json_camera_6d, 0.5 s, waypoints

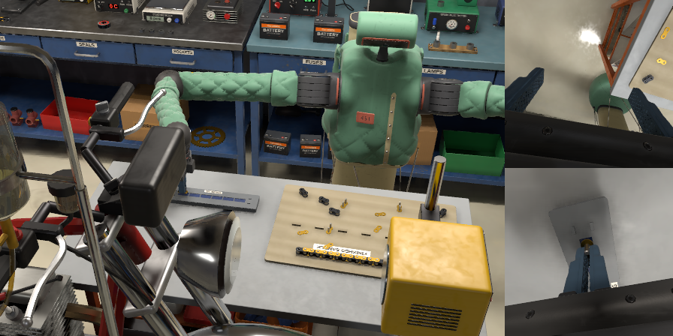R -230 66 2069, 1 80 60, 18 -59 79, 5. L 818 -11 1757, 1 80 61, -99 -7 11, 110. Base. Camera 1342, -1 -80 -60
{"right": {"position": [-0.230, 0.066, 2.069], "rotation": [-0.983, -0.102, 0.154, 0.184, -0.591, 0.785], "gripper": 0.005}, "left": {"position": [0.818, -0.011, 1.757], "rotation": [-0.124, 0.602, -0.789, -0.992, -0.066, 0.106], "gripper": 0.110}, "base": [0.000, 0.000, 0.000]}

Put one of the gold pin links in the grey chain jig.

{"right": {"position": [-0.228, 0.070, 2.071], "rotation": [-0.983, -0.104, 0.152, 0.184, -0.589, 0.787], "gripper": 0.000}, "left": {"position": [0.818, -0.011, 1.757], "rotation": [-0.124, 0.602, -0.789, -0.992, -0.066, 0.106], "gripper": 0.110}, "base": [0.000, 0.000, 0.000]}
